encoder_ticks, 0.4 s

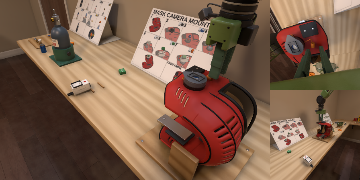R joints 18 37 101 0 43 -83, 814 -252 230, -1 0 -100, 91 -42 -1, 26. Torso joints 655. Camera 382 -217 462, 74 32 -59, 40 -92 1
2257,2468,3192,2045,2538,1101,26,655

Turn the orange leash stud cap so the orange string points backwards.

2257,2470,3201,2046,2527,1198,21,655
